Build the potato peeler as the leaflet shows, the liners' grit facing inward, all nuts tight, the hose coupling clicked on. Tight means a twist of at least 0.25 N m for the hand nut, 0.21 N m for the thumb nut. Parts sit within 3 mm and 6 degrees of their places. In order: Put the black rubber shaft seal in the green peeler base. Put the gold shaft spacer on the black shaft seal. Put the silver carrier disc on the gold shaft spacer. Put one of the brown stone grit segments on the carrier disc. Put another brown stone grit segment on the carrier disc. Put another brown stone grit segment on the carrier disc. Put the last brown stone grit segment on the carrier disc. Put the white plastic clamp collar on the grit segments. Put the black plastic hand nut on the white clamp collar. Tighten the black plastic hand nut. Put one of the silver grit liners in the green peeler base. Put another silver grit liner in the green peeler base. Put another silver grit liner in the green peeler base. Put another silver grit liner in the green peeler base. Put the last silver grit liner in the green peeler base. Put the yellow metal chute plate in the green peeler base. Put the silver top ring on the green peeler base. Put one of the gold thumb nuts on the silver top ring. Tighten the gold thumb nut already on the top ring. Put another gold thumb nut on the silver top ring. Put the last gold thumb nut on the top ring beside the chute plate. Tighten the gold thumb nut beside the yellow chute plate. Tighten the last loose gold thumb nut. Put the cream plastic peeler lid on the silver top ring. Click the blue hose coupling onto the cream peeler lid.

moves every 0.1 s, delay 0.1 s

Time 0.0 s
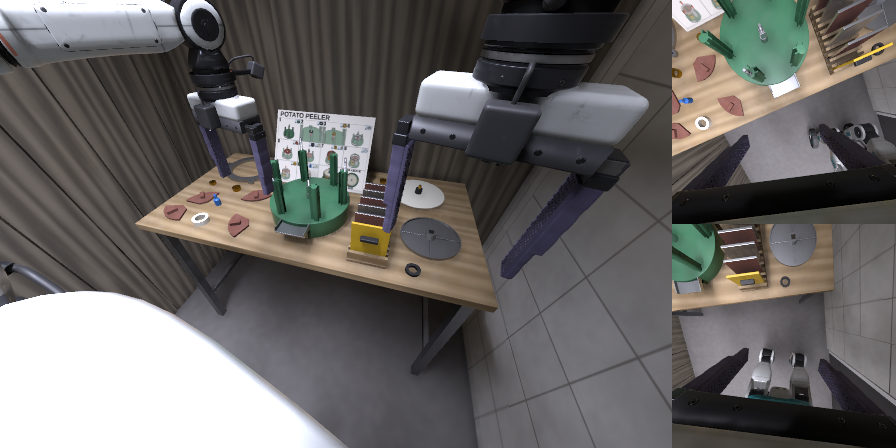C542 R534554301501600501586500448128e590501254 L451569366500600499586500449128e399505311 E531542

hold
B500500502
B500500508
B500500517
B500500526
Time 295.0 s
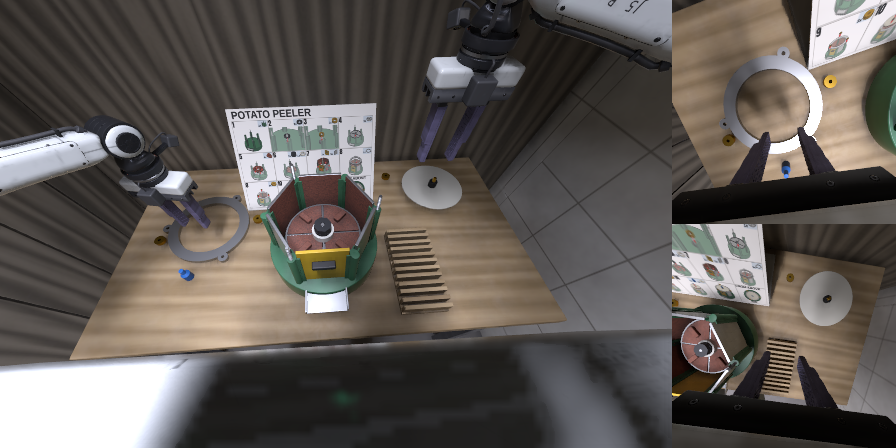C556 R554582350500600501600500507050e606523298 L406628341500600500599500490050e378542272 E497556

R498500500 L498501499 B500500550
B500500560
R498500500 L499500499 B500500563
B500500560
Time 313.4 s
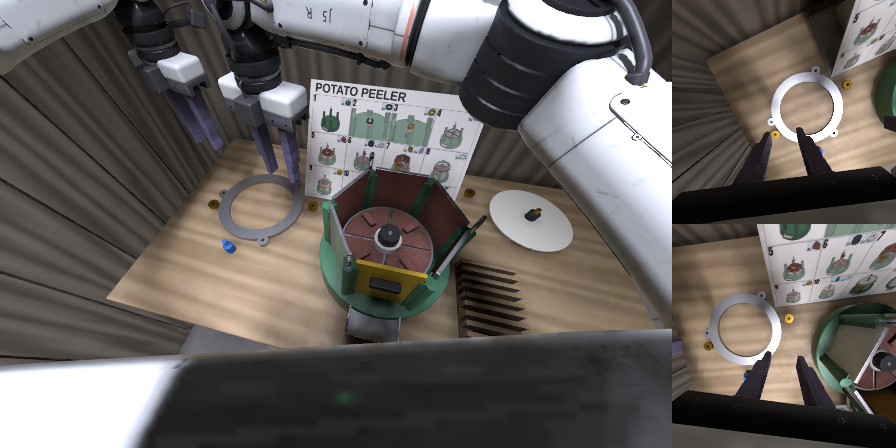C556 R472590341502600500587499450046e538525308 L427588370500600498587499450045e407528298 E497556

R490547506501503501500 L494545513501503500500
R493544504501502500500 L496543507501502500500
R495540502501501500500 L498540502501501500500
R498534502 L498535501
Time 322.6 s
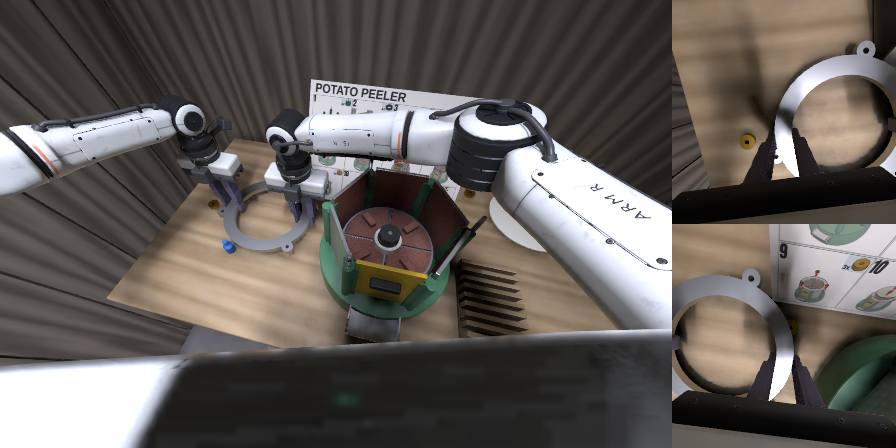C556 R481629341501600501598499479028e548544311 L430628355500600500598500479028e395544290 E497556

R504497501500499500500 L502498494499499500500
R504498502501499500500 L501499494500499500500
R504499502501498500500 L501499494500498500500
R504499502 L502499493
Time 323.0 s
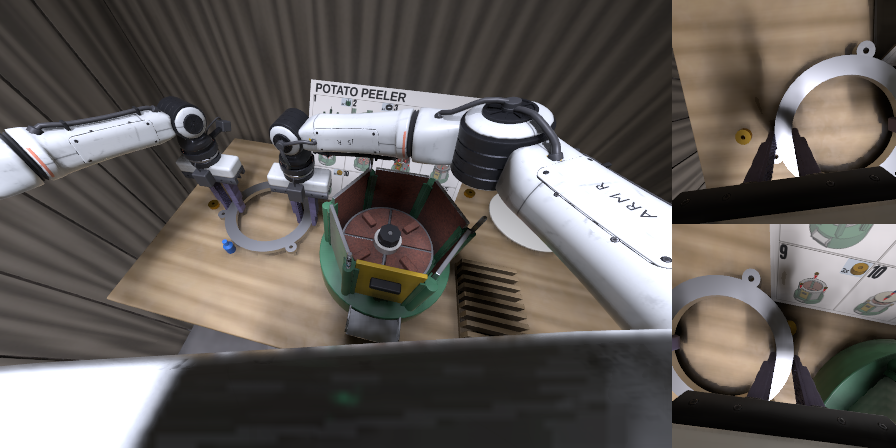C556 R482629341501600501599499483028e549544311 L431627353500600500599500483028e394543289 E497556

R504498501500499500500 L502498494499499500500
R504498502500499500500 L502498494499499500500
R504498502501499500500 L502498494500499500500
R504498502501499500500 L502499494500499500500
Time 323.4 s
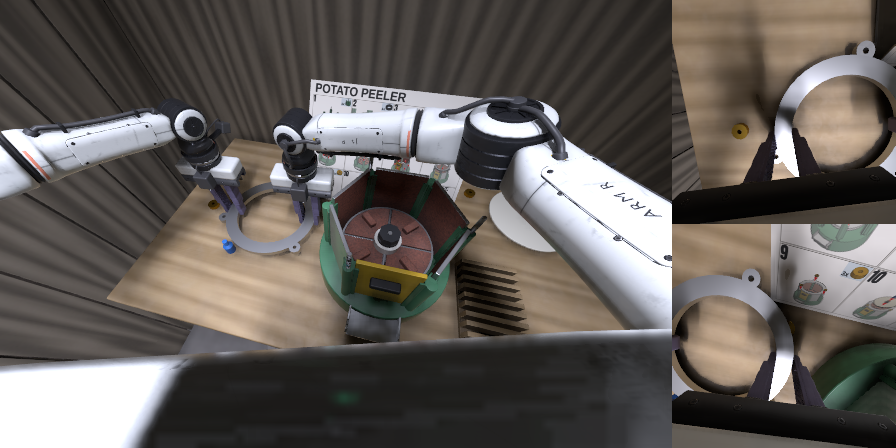C556 R484629341500600501599500487028e551544311 L431627351500600499599500487028e393543288 E497556

R504498502500499499500 L502499494499499500500
R503498501 L501499495
R503498501501500500500 L501499496500500500500
L501499496500500500500e499496500
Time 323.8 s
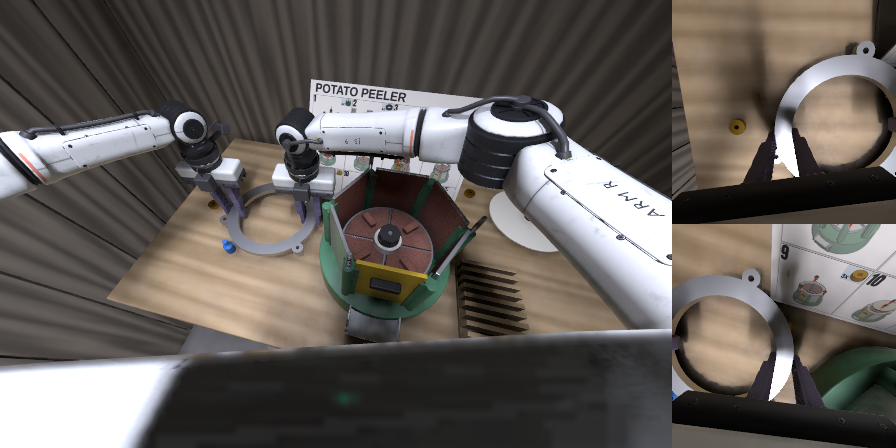C556 R485629341501600501599500490028e552544311 L432627349500600499599500490028e392543288 E497556

hold
hold
hold
R501499502501501499500 L500500499
L500501499500501499500
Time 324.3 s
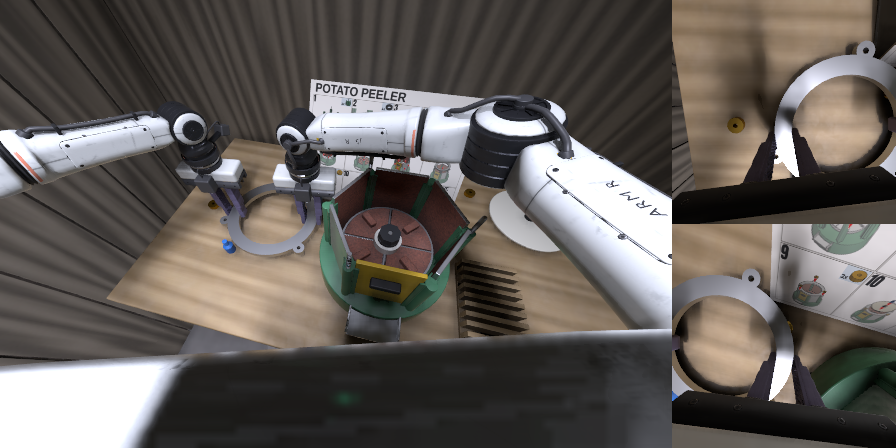C556 R485629341501600501600499490028e552544311 L432627349500600499600500491028e392542288 E497556

R501499501502502499500 L500502499501501499500
R500499501502502499500 L500502500501502499500
R500499501502501499500 L500502499501501499500
R500499501501501499500 L500503499501501499500
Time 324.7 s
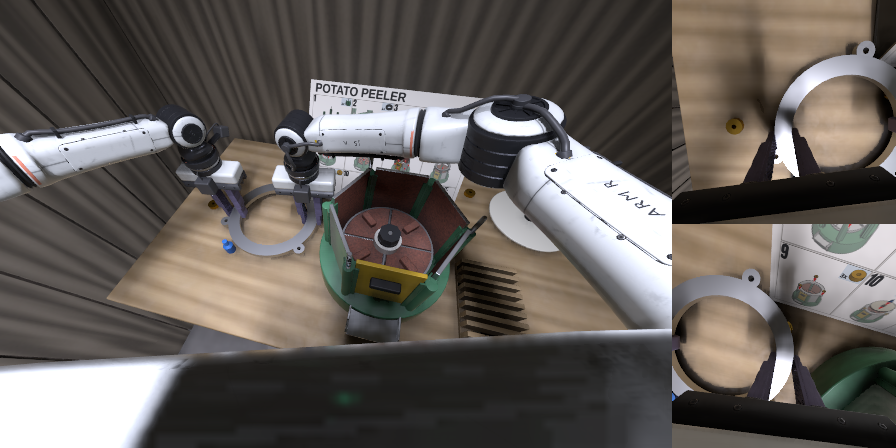C556 R485629341502600502599498490028e551543311 L432629349502600501600498490028e391543287 E497556

R500499501501501499500 L500503499501501499500
R500499501502501499500 L500502499501501499500
R500499501502501499500 L500502499501501499500
R500499501502501499500 L500502499
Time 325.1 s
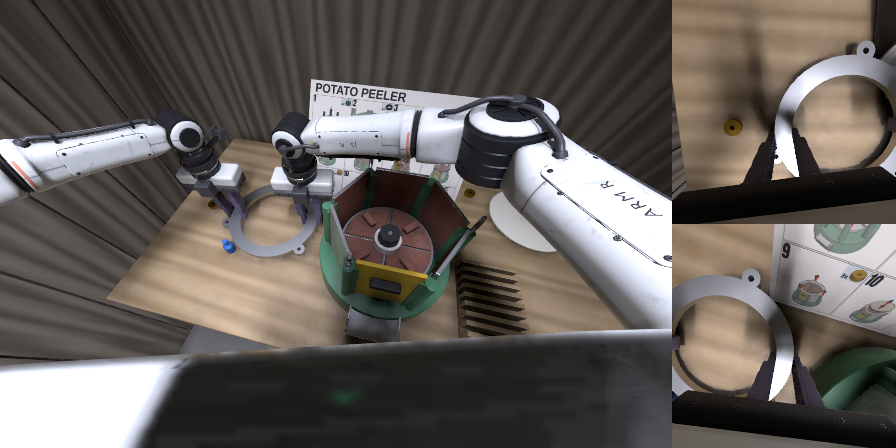C556 R485629341504600504599496490028e550543311 L433630349504600503599496490028e390544285 E497556

L500502499500501499500
R500499501501501499500 L500501499
L500500499500501500500
hold
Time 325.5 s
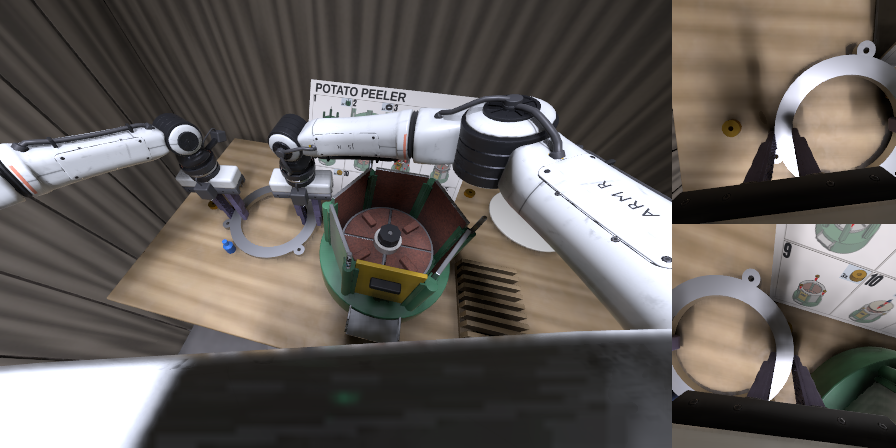C556 R485630341506600505599495490028e549543311 L432631349505600503599495490028e389545285 E497556

R501499501
hold
hold
R501499501501501500516 L500500499500501500516
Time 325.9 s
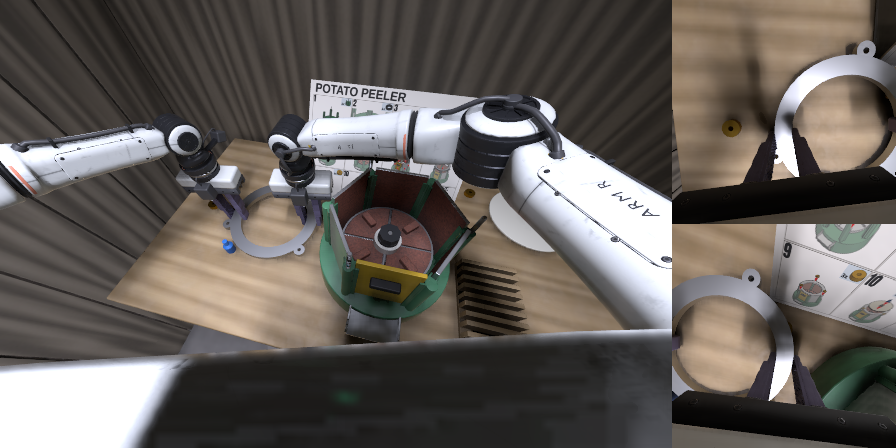C556 R485630341506600505599495490028e549543311 L433631349505600504599495490028e389545285 E497556

hold
hold
hold
hold
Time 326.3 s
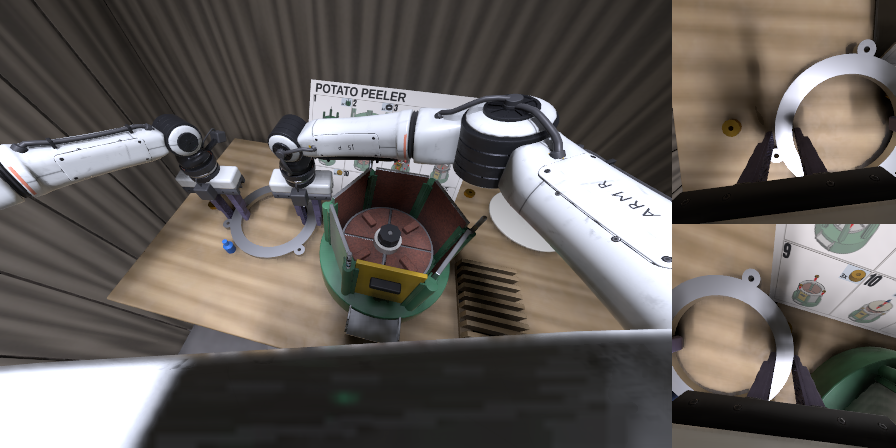C556 R485629342506600506599495489045e549543311 L432631349505600504599495490044e389545285 E497556

R499500499
hold
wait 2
R500495500 L500495500
R499488500499500501500 L500489499499500501500
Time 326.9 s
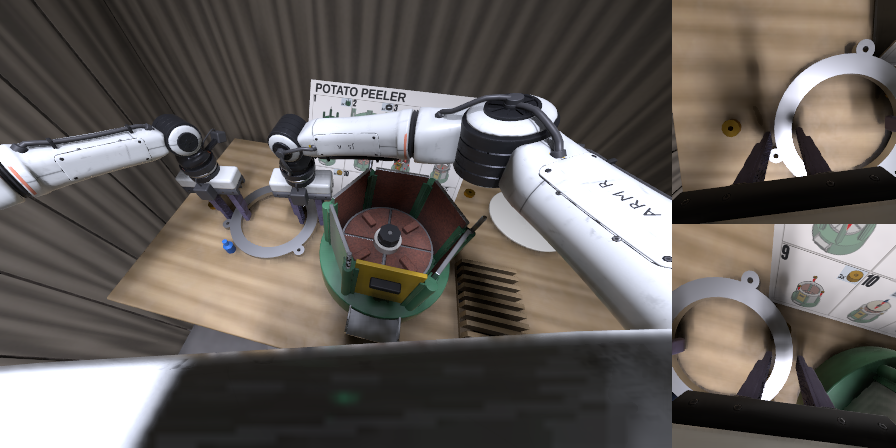C556 R485629341506600506599495489044e549543311 L432631349505600503599495490044e389544285 E497556

R499479500498500502500 L500484499498500502500
R499473500498500502500 L500482500498501502500
R498470500498500502500 L499481501498501502500
R498470500498500502500 L499482501498502503500
